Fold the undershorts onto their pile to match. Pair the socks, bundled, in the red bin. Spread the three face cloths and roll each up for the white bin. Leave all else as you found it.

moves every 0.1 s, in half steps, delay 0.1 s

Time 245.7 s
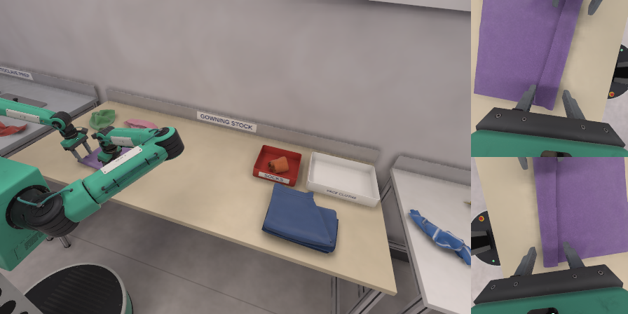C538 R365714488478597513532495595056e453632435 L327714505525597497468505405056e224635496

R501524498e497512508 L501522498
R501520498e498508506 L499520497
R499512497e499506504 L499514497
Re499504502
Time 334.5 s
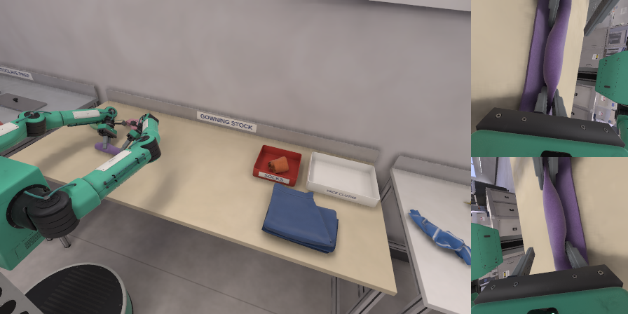C538 R372713519444563446522574564064e423658460 L340719531509557418481421442010e279664504

R505490510527500491500e518464492
R502484505527500491500
R502484505527500491500
R502484507529500491500
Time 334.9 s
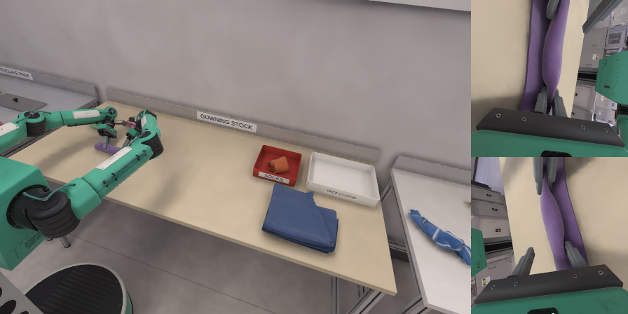C538 R373712522449575458525560576064e428651457 L340719531509557418481420442010e278664504

R504488506529500491500
R504490506527502491500
R502492507527502491500
R502492507527500491500
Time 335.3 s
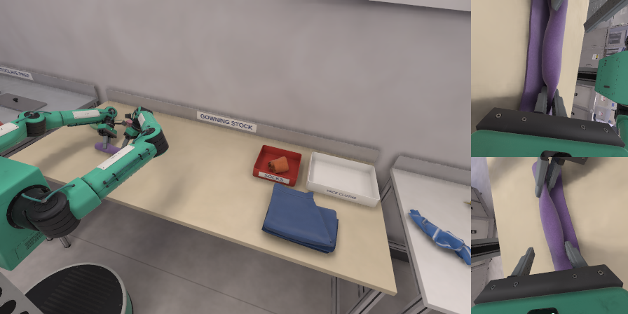C538 R373710524454585474529542586064e434644453 L340719531510557418481420442010e279664504

R502494507527500491500
R504492508527500491500
R504494508527500491500
R504494508527500491500
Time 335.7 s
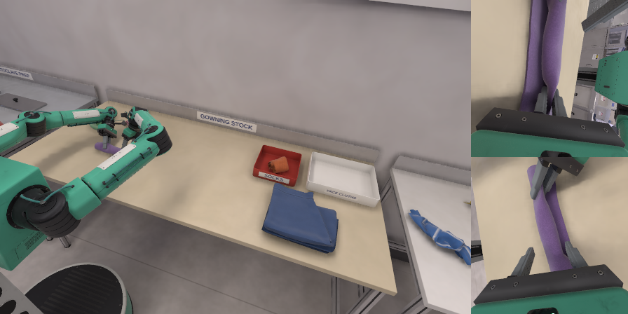C538 R374709526460591492531522592064e439639449 L340719531510557418481420442010e279664504

R502496507527500491500e511478487
R502494507527500491500
R500496500526500493503
R492502480522500493500
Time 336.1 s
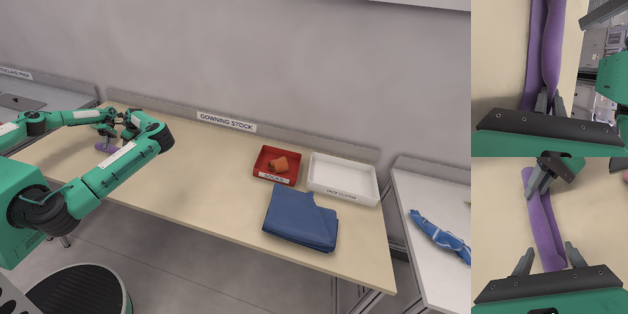C538 R375708528466594511532501595064e442634446 L340718531510557418481421442010e279664504

R487504461517500495500
R488502468
R495500485503500499500
hold
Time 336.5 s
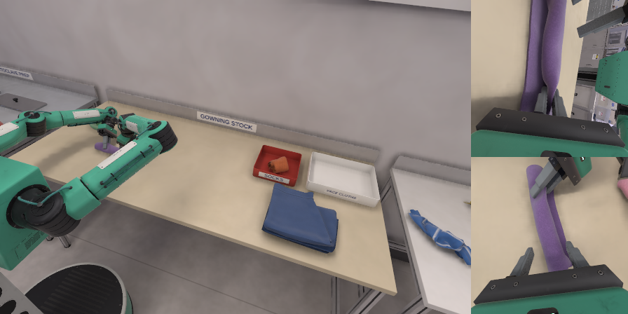C538 R373709523470593522532488594067e446630442 L340718531510557418481421442010e279664504

hold
hold
hold
L495488490500500500513
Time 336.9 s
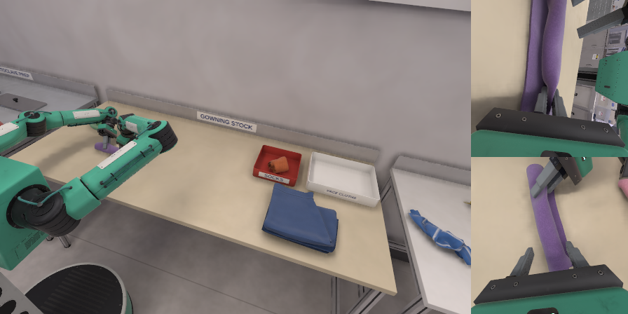C538 R373709523470593522532488594067e446629442 L340719531509557418481420442010e279664504

L494480483500500500530
L493478485
L495486490500500500518
L498488493
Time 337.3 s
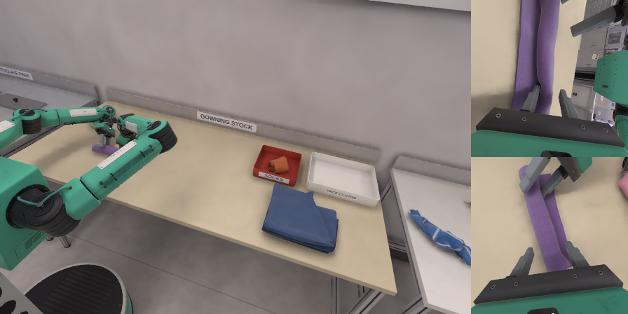C538 R373709523470593522532488594067e446629442 L339715528510557418481421442051e274661505

L500492496503500499503
L502494505508500496500
L505496517513500494503e513488499
L507498522517500495500
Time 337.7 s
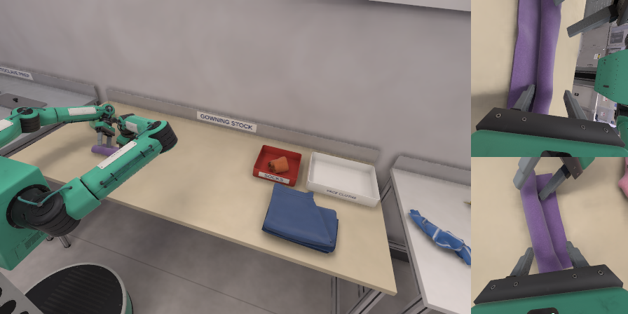C538 R373709523470593522532488594067e445629442 L339714529510560420480423440064e273660505

R501498498 L507496522519500494500
L507494515522500491500
L505490510527500491500
L502488507527500491500
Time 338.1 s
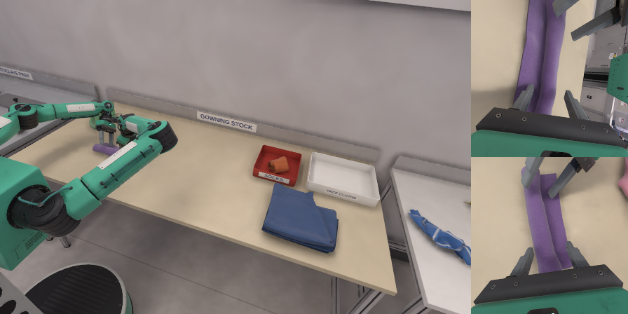C538 R373709523470593522532488594067e446630441 L341713534514570430476434429064e272655505

L502484505527500491500
L502484505527500491500
L502486505529498491500
L500490504527498491500
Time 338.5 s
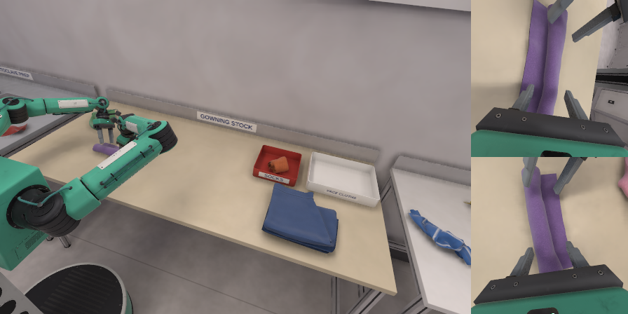C538 R373709523470593522532488594067e446630441 L342711536518582445472451417064e263648505

L500492504527500491500
L502494507527500491500
L502496505527500491500e474480497
L500496504527500491500
